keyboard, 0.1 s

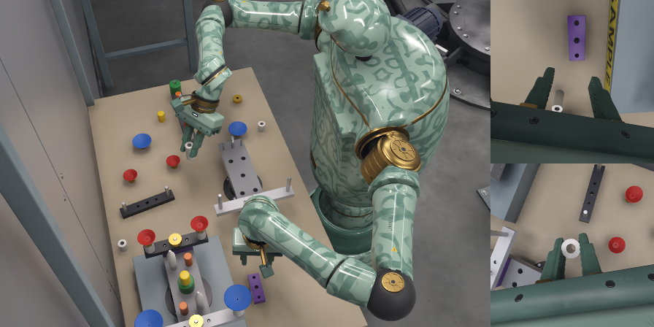R -136 1055 823, -31 86 -40, -80 0 61, 20. L 35 1131 553, 0 100 4, -100 0 4, 48. Base. Camera 1223, 1 80 59, 100 -1 0

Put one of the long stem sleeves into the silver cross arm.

R> d24 r8 s7 q4 x19 L> d1 f9 s10 k1 q4
